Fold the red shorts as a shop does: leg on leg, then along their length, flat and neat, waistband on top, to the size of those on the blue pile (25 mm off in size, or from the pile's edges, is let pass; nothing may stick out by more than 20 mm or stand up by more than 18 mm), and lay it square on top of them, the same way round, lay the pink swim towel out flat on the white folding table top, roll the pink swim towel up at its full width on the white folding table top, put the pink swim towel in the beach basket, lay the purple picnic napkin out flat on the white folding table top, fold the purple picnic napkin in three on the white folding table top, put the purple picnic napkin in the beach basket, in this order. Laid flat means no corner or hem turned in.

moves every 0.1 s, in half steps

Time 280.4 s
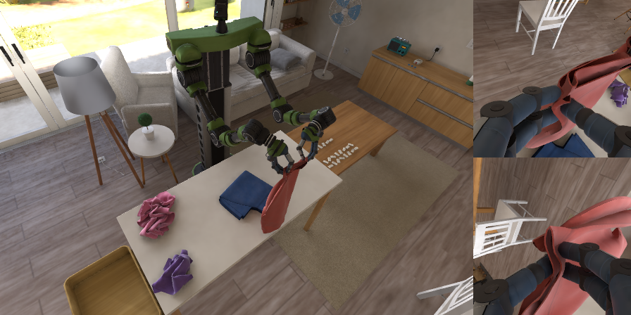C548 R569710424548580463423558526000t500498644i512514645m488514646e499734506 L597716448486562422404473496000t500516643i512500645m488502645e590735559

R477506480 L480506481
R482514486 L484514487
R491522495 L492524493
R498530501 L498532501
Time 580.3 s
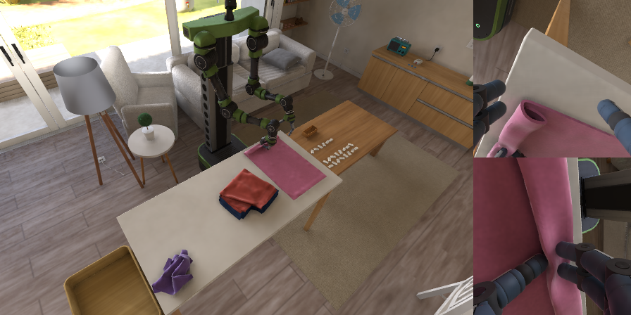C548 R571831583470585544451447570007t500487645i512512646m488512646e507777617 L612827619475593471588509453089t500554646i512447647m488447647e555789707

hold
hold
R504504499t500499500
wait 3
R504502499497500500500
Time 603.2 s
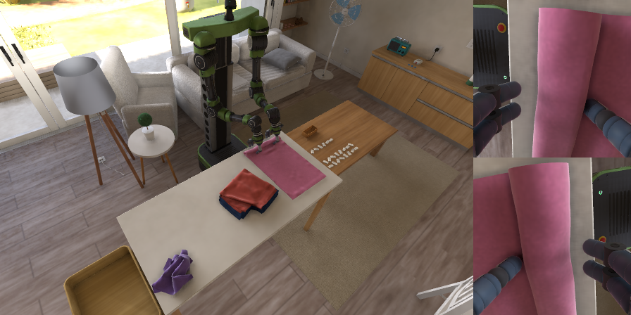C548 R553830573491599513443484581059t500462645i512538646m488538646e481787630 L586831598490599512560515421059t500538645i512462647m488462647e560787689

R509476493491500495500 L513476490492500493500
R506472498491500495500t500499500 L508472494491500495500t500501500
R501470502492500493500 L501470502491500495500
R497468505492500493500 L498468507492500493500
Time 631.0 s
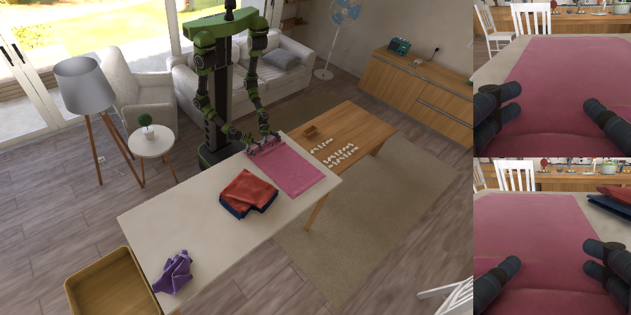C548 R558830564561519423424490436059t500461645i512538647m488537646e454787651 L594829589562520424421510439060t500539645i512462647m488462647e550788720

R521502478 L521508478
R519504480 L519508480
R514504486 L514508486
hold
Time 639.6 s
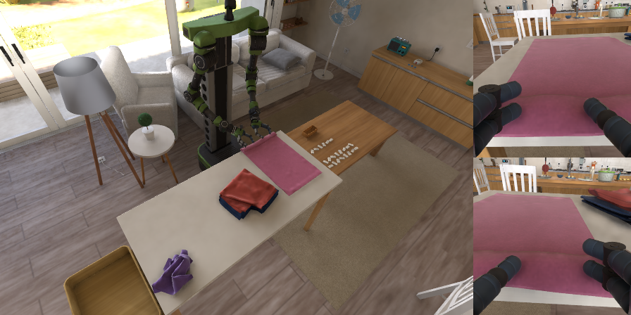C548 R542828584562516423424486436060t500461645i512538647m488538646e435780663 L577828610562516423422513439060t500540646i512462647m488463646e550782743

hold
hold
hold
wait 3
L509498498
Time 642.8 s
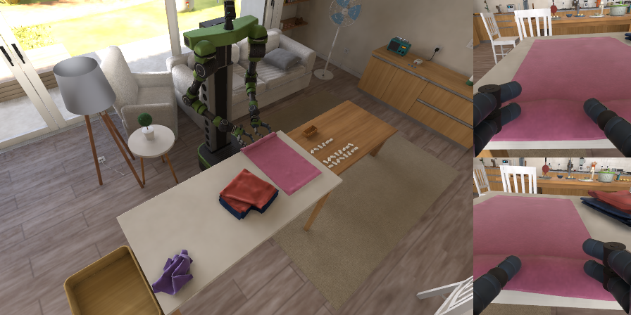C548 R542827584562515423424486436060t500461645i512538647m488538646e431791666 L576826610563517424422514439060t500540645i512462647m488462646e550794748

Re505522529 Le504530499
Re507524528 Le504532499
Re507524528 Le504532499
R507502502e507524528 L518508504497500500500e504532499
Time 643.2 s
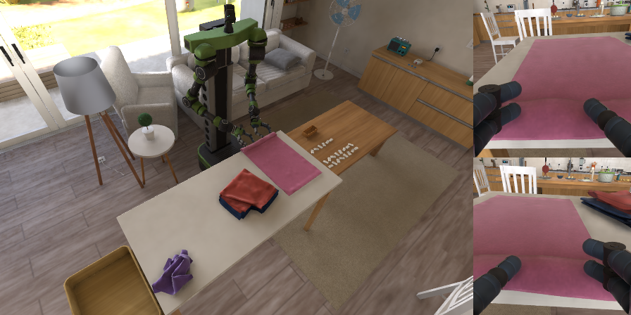C548 R542827584562515423424486436060t500461645i512538647m488538646e430795667 L577826610563517424422514439060t500540645i512462647m488462646e550799749

Re505522526 Le506530498
Re507522525 Le505530496
Re507520525 Le505530496
Re508520527 Le505528496
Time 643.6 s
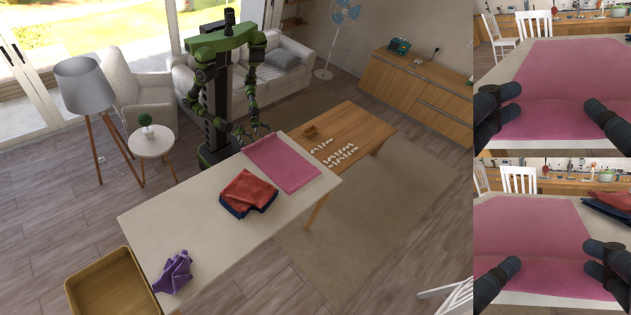C548 R542827584562515423424486436060t500461645i512538647m488538646e429800667 L576826610563516424422514438060t500540645i512462647m488462646e550803750

Re508520527 L517506502e503528495
Re508518527 Le503526495
R507502502501500502500e510518525 Le505526493
R507504502e510516525 Le505524493
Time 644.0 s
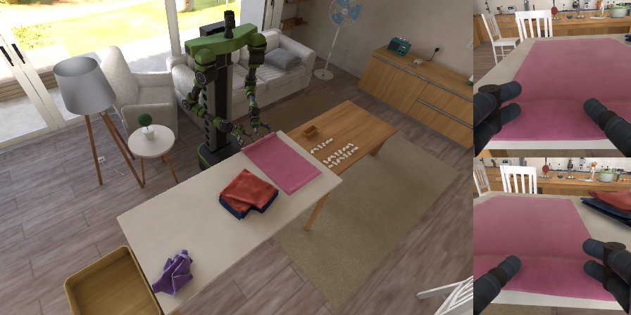C548 R542827584562515423424486436060t500461645i512538647m488538646e429803668 L576826610563516424422514438060t500540645i512462647m488462646e550807750

hold
Re509512524 Le505520493
hold
Re509512524 Le507520492
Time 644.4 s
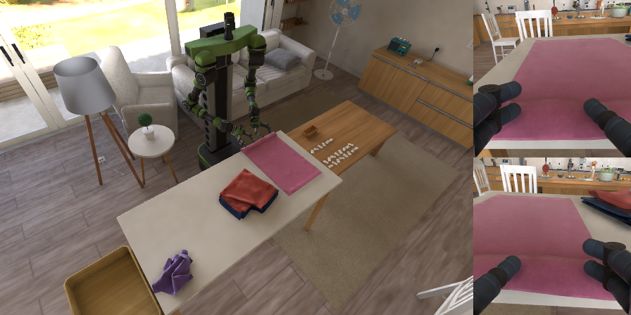C548 R542827584562516423424486436060t500461645i512538647m488538646e429806668 L577826610563516424422514438060t500540645i512462647m488462646e550809750

L514506502
hold
Re510504523 Le507514492
hold
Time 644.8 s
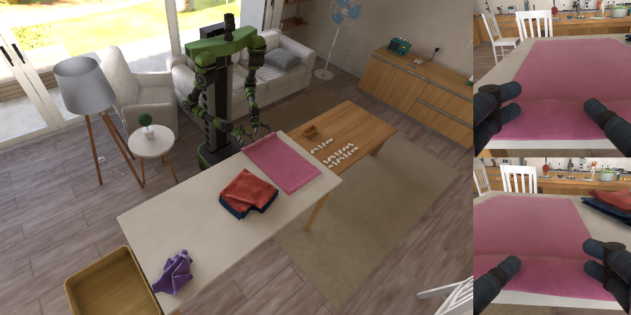C548 R542827584562516423424486436060t500461645i512538647m488538646e429807668 L577826610563516424423514438060t500540645i512462647m488462646e550810751

hold
hold
hold
R501504512 L510508510500502500500
R493506521 L504508518
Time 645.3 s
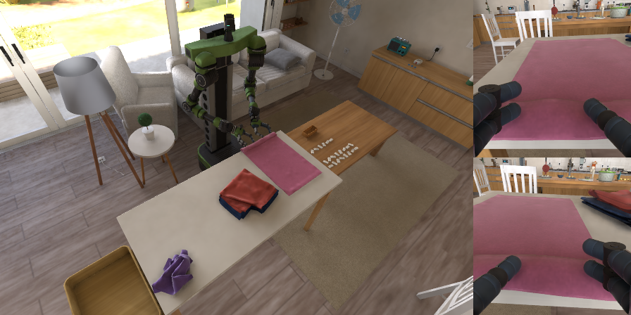C548 R542827584562516423424486436060t500461645i512538647m488538646e428808668 L576826610563516424422514438060t500540645i512462647m488462646e550811751

R487508528 L499508524
R484508531 L495508527498504501500
R484506531 L497508528
R485508530 L497510525
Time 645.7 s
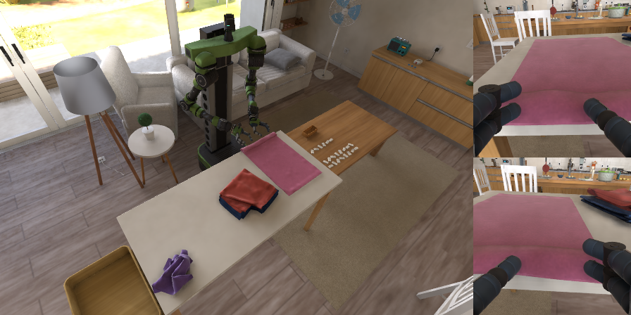C548 R539828588562516423424486436060t500461645i512538647m488538646e423804669 L573827614562516423422513439060t500540645i512462647m488462646e552809755

R490516523 L502518519
R496528518 L506528513
R501536512 L509534508
R503538508 L511538504
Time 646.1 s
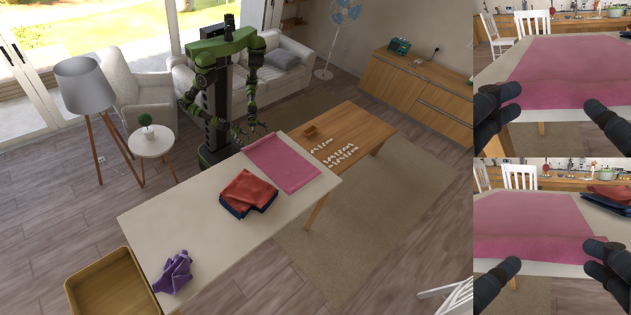C548 R537831591562516423424486436060t500461645i512538647m488538646e420803669 L571830617562516423421513439060t500540645i512462647m488462646e555808757

R508540501 L519540498500500500500
R513540497 L525542493
R513530494 L527532492
L523522494
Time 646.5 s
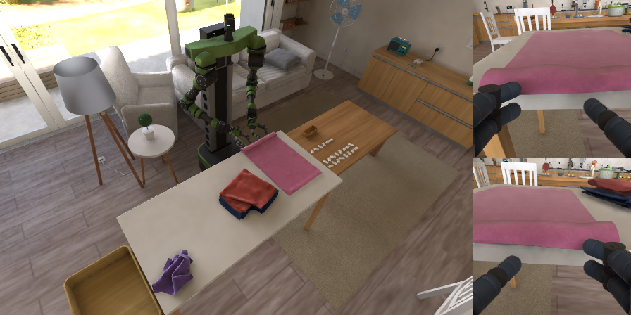C548 R537836591562516423424486436060t500461645i512538647m488538646e422804668 L572836616562515423422513439060t500540645i512462647m488462646e555808756

hold
R507504502
hold
hold
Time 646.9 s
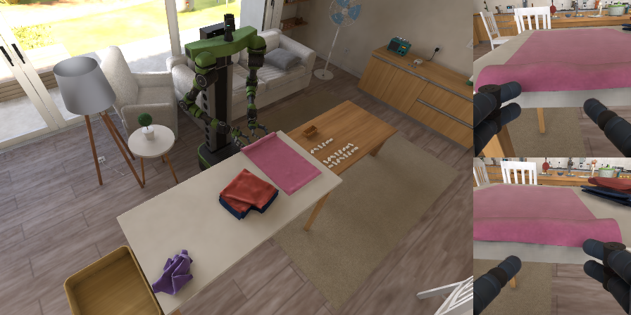C548 R537837590562516423424486436060t500461645i512538647m488538646e422804668 L572837616562516423422513439060t500540645i512462647m488462646e554809755

hold
hold
hold
R505502503
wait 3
R509500498 L522504495
R512498496 L525502493
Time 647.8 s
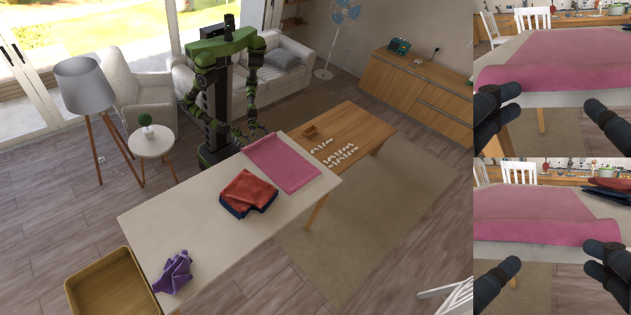C548 R537837590562516423424486436060t500461645i512538647m488538646e422804669 L572837616562516423422513439060t500540645i512462647m488462646e554809755

R515496490 L527500489
R515496490 L529498488
R515494490 L529496488
R515490490 L528494490
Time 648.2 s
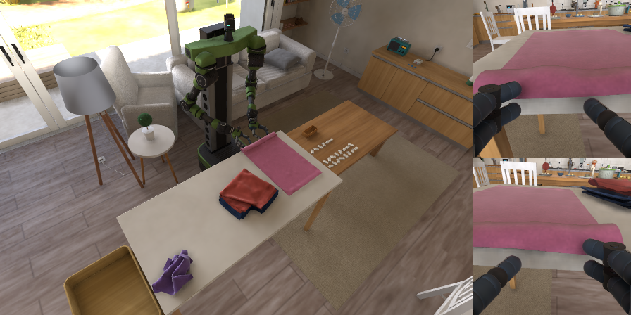C548 R539836588562516423424486436060t500461645i512538647m488538646e425805669 L573835614562516423422513439060t500540645i512462647m488462646e553810754

R517488492 L527492492
R517486492 L528492493501502502500
R517486492 L528490493
R515486490 L527490492
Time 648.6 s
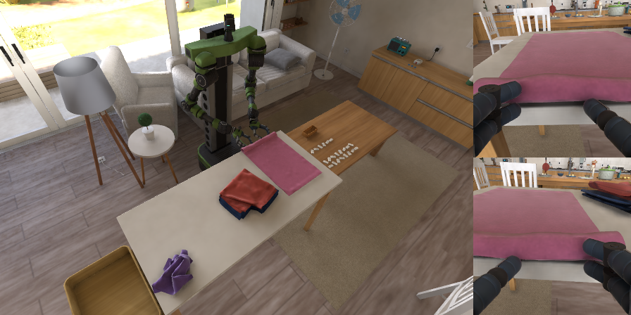C548 R540833587562516423424486436060t500461645i512538647m488538646e426806669 L575833612562516423422513439060t500540645i512462647m488462646e551810752

R515486490 L527490492500502500500
R515486490 L525490490
R515488490 L525492490
R515490490 L525494490
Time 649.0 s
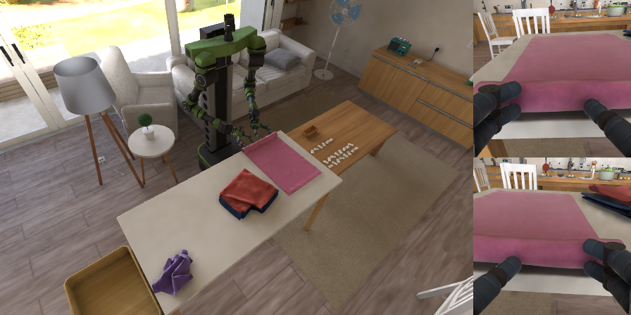C548 R542831585562516423424486436060t500461645i512538647m488538646e428807668 L576830610562516423421513440060t500540645i512462647m488462646e549811751

R515492490 L524496491
R515492490 L524498491
R514494489 L523498490
R514494489 L523498490
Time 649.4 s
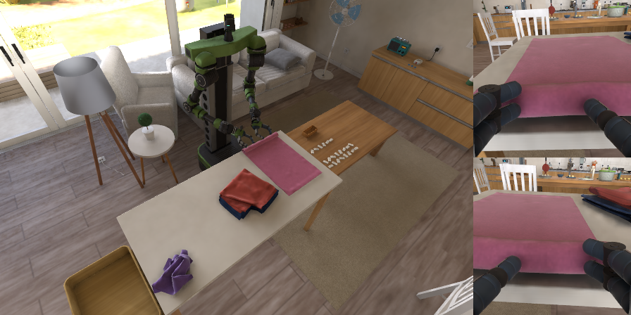C548 R543829583562516423424486436060t500461645i512538647m488538646e430809668 L578829608562516423421513440060t500540645i512462647m488462646e548812749

R516494488 L523498490
R517494486 L524500489
R519496485 L524500489
R519496485 L524502486
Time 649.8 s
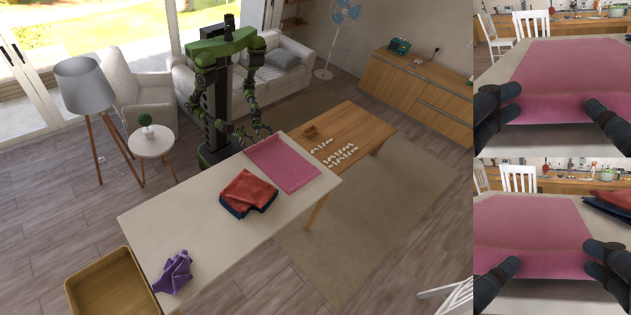C548 R545828580562516423424486436060t500461645i512538647m488538646e433810667 L580827606562516423421513440060t500540645i512462647m488462646e547813746

R517498486 L524502486500502500500
R517498486 L523502487
R515498490 L519502492
L515504496
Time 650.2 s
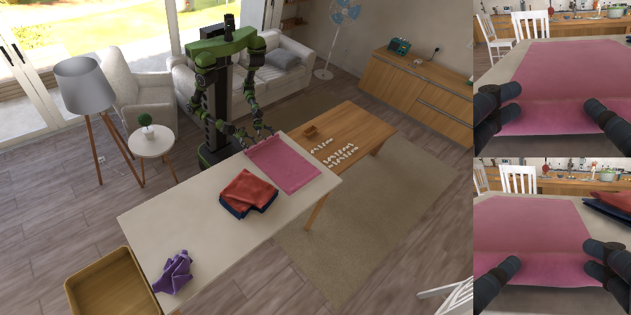C548 R547827578562516423424486436060t500461645i512538647m488538646e436811666 L582827604561516423421514440060t500540645i512462647m488462646e546814743

R507502499
hold
hold
R509504498 L512508499
R512504493 L516508495
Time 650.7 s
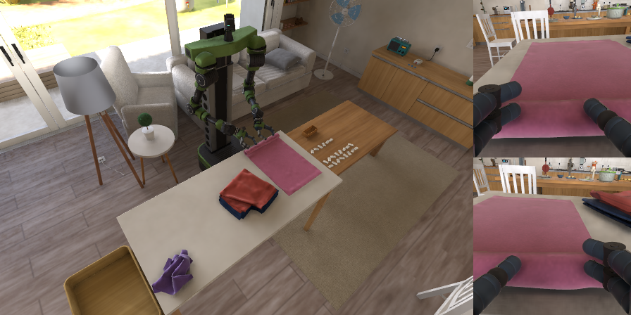C548 R547827578562516423424486436060t500461645i512538647m488538646e436812665 L582826603561516422421513440060t500540645i512462647m488462646e546814743

R516504488 L520508490
R517504486 L521508488
R516504488 L521510488
R516504488 L521510488
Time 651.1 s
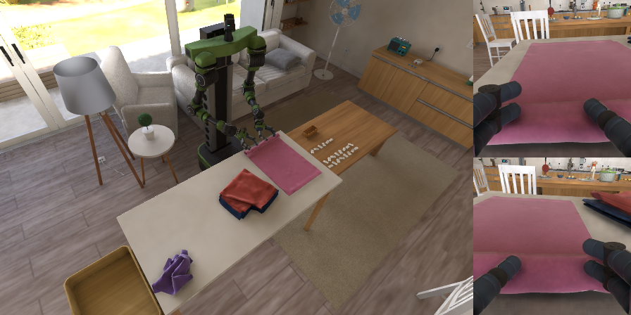C548 R549827575562516423424486436060t500461645i512538647m488538646e438813664 L584827601561516422421513440060t500540645i512462647m488462646e546815740

R516504488m500499500 L520508487
R517504486 L522508485
R519504485 L522508485
R518504484 L522510485
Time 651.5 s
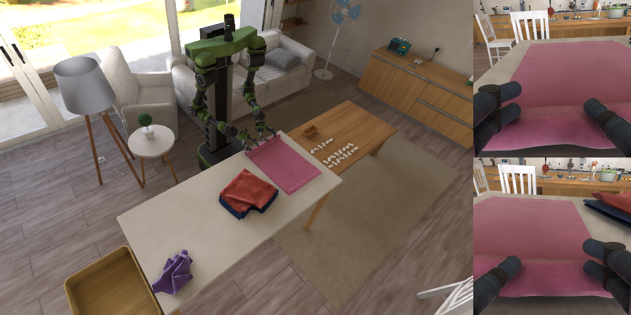C548 R551827573562516423424486436060t500461645i512538647m488538646e441814663 L586827598561516422421513440060t500540645i512462647m488462646e546816737

R518504484 L522508485t500499500
R518504484 L520508484
R518506484 L519508485
R518506484 L519510485
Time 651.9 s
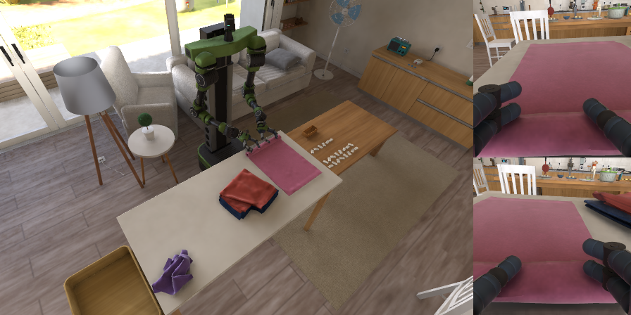C548 R553828570562516423424486436060t500461645i512538647m488538646e444815661 L588827596561516422421513440060t500539645i512462647m488462646e546817734

R519506482 L520510484
R519504485m500501500 L520510487
R514504489 L515508490
L512506496
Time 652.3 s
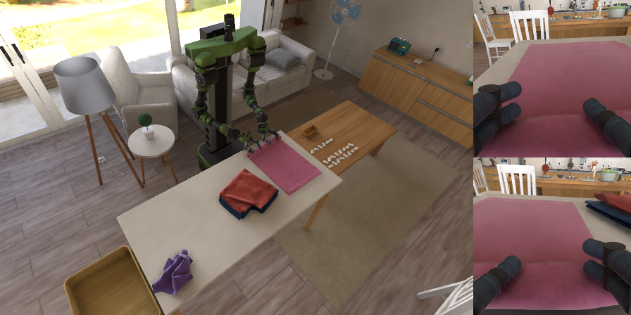C548 R555828568562516423424486436060t500461645i512538647m488538646e446817659 L590827593561516422421513440059t500539645i512462647m488462646e547818731

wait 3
Rm500500501
hold
R506504501
hold
hold
R507504499 L509508498
R509504498 L512510496
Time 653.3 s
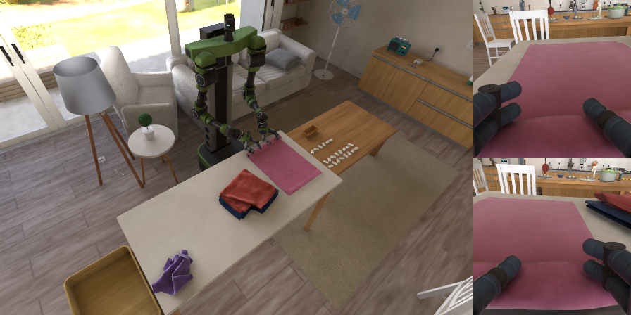C548 R555828568562516423424486436060t500461645i512538647m488538647e447817658 L590827593561516422421513440059t500539645i512462647m488462646e547818731

R509502495m500500499 L514512492
R509502493 L514512492
R511502489 L514510489
R514504486 L517510486
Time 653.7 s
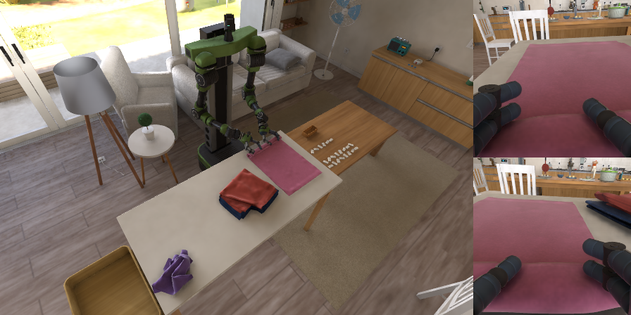C548 R556828567562516423424486436060t500461645i512538647m488538646e448817658 L591828592561516422421514440059t500539645i512462647m488462646e547819729

R518504484 L520508484
R519506482 L520508484
R519506482 L520508484m500500501
R519506482 L519508482t500500501
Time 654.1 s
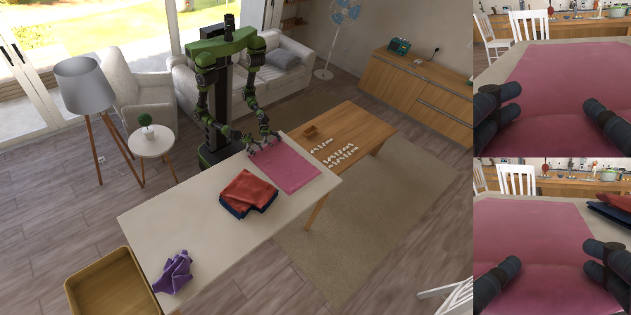C548 R558828564562516423424486436060t500461645i512538647m488538646e450818655 L593828589561516422421513440060t500539645i512462647m488462646e548819726

R519504482 L519508482
R519504482 L519508482
R519506482m500501501 L519508482
R519506482 L519508482
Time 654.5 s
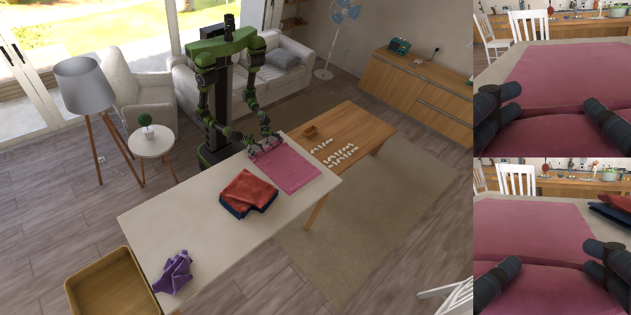C548 R561828561562516423424486436060t500461645i512538647m488538646e453819653 L596828586561516422421514440060t500539646i512462647m488462647e549820722

R519506482 L519508482
R518506484 L518510484t500501499
R513504487 L516508488
hold
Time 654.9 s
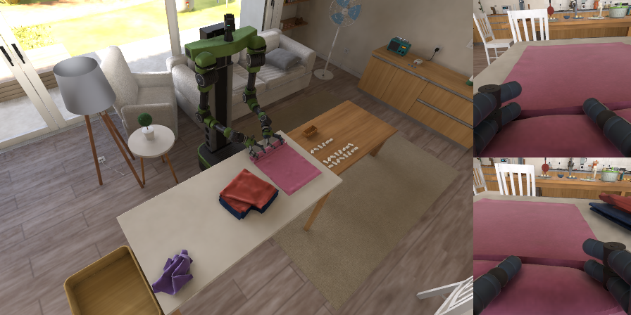C548 R563829558562516423424486436060t500461645i512538647m488539647e456820651 L598829583561516422421513440060t500539645i512462647m488462647e550821719

hold
Rm500499499
Lm500500499
Lt500499500
hold
Lm500499500
L507510502
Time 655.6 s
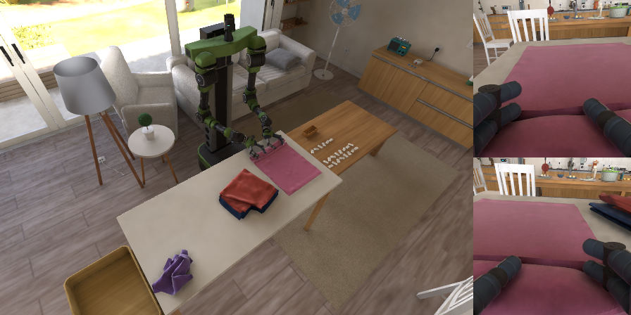C548 R563829558562516423424486436060t500461645i512538647m488538646e456820651 L598829583561516422421513440060t500539645i512462647m488462646e550821719

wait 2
Rm500501501
hold
Lt500500501
hold
R501504504 L501508504
R496504511 L497508512
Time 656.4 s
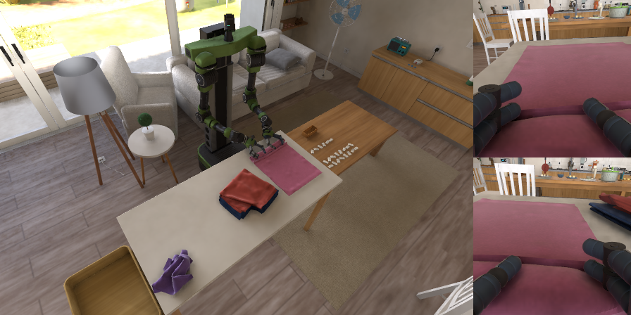C548 R563829558562516423424486436060t500461645i512538647m488539647e456820651 L598829583561516422421513440060t500539646i512462647m488462646e550821719

R489504519 L490508520m500500501
R486504524m500499500 L487506526
R484504525m500499499 L485506527
R484504525 L485508527t500500499
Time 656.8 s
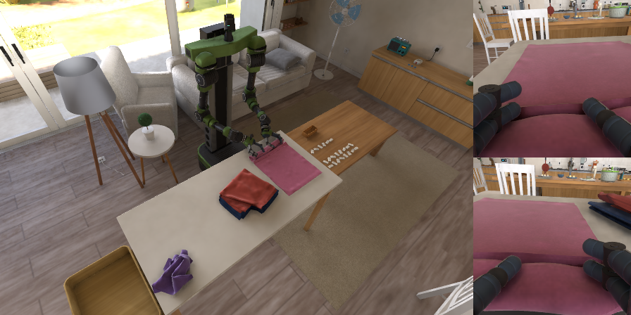C548 R561829561562516423424486436060t500461645i512538647m488538647e453819653 L596829586561516422421513440060t500539646i512462647m488462647e549820723

R484504525 L487508526
R484504525m500501500 L487508526
R484504525 L487508526
R484504525 L488508527m500500499
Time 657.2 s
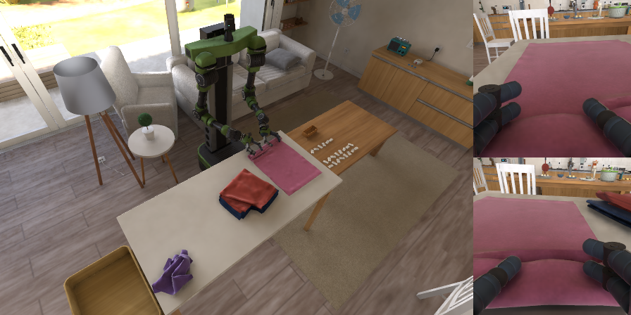C548 R558829565562516423424486436060t500461645i512538647m488537646e449818656 L593829590561516422421513440060t500539645i512462647m488462647e547819727

R487504523 L491508525
hold
hold
hold
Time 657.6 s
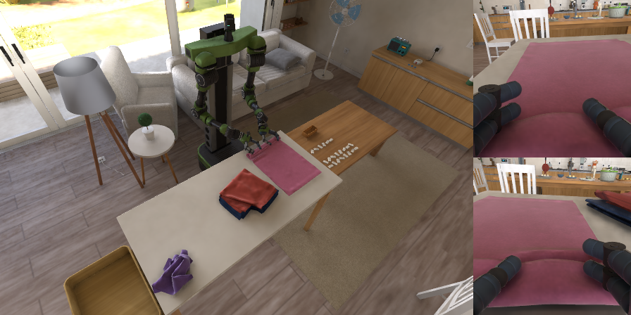C548 R555829568562516423424486436060t500461645i512538647m488538646e446817659 L591829593561516422421513440059t500539645i512462647m488462646e547818730

hold
Rm500501500 L502496506
L501484507
L499474511
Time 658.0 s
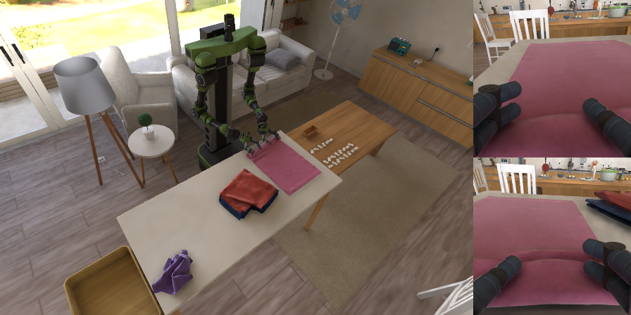C548 R555829568562516423424486436060t500461645i512538647m488538646e446817659 L590828594561516422421513440059t500539645i512462647m488462646e547818731

L497472512
L488480527
L477492541
L468500556
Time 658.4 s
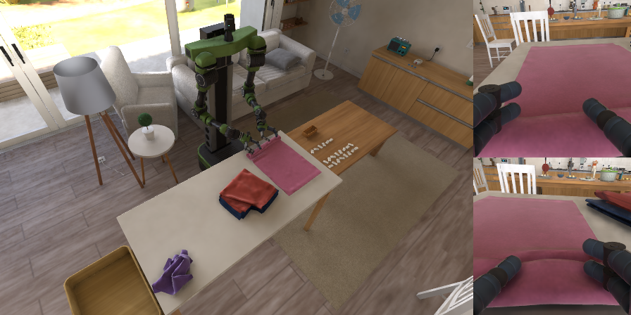C548 R555829568562516423424486436060t500461645i512538647m488538646e446817659 L587824598561516422421513440060t500539645i512462647m488462646e546817735

L467504559
L478506546
hold
hold
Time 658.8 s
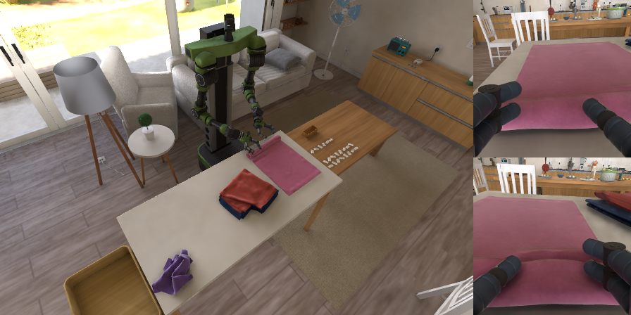C548 R555829568562516423424486436060t500461645i512538647m488538646e446817659 L582823605561516422421513440060t500539645i512462647m488462646e546814744

hold
Rm500500501
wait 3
R501504504 L506524511
R499504508 L501540517
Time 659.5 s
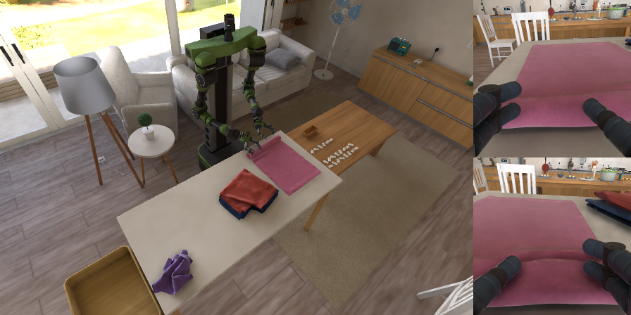C548 R555829568562516423424486436060t500461645i512538647m488538647e446817659 L581825605561516423421514440060t500539645i512462647m488462646e546814745

R497504510m500500499 L501548514
R497502510 L506544508
R498502507 L513542500
R498504507 L514538499
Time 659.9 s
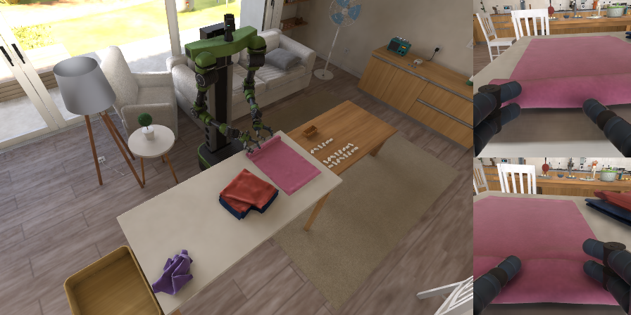C548 R554829569562516423424486436060t500461645i512538647m488538646e445816660 L580830606561516422421513440060t500539645i512462647m488462646e547813746

L514530499
R502504503
hold
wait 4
L511506504
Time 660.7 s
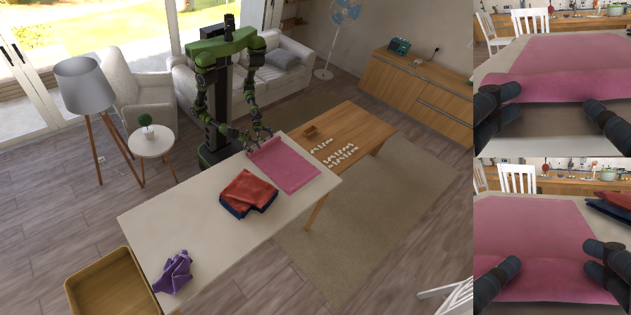C548 R554829570562516423424486436060t500461645i512538647m488538646e444816660 L581833606561516422421514440060t500539645i512462647m488462646e547814745

hold
hold
hold
R502484506
R497466512t500500501
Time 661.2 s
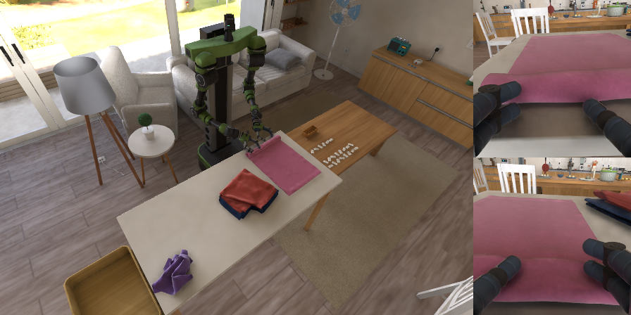C548 R554829570562516423424486436060t500461645i512538647m488538646e444816660 L581832606561516422421513440060t500539645i512462647m488462646e547813745

R486466524
R476480534t500501500
R471496544t500500499
R472504545
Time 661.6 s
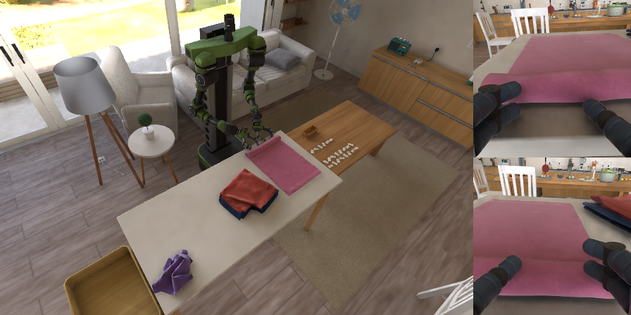C548 R550824574562516423424486436059t500461646i512538647m488538646e439813663 L581832606561516422421514440060t500539645i512462647m488462646e547813745

R480520539
R487534526
R499546511
R506548501
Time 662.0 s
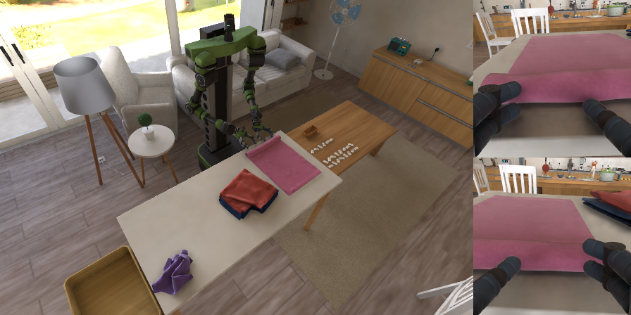C548 R546827579562516423424486436060t500461645i512538647m488538646e434811666 L581832606561516422421514440060t500539645i512462647m488462646e547813745

R508536497
hold
hold
hold
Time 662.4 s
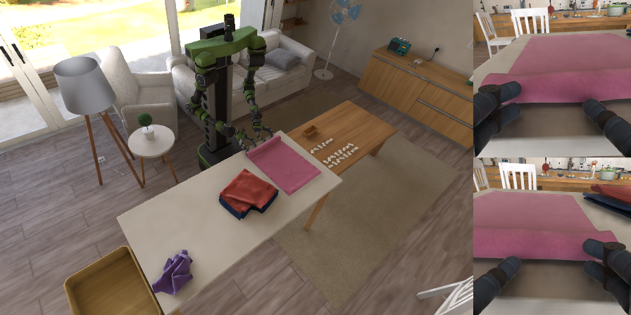C548 R546832579562516423424486436060t500461645i512538647m488538646e435811666 L581832606561516422421514440060t500539645i512462647m488462646e547814745

R506504501
hold
R509504498 L513508500
R511502494 L518506494
R514500489 L521504491
R516494488 L523500490
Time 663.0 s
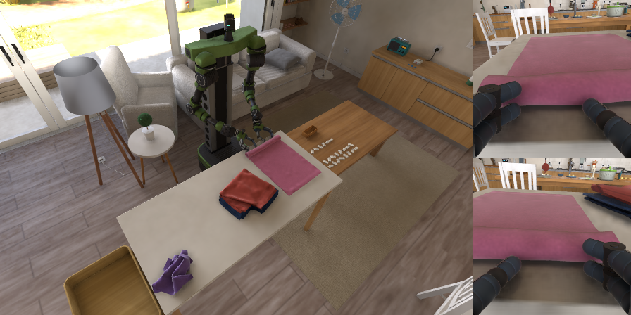C548 R547832578562516423424486436060t500461645i512538647m488538646e436812665 L581832605561516422421513440060t500539645i512462647m488462646e547814744

R516492488 L521498491
R514490489 L520496490
R514492489 L520496490
R514492489 L520496490
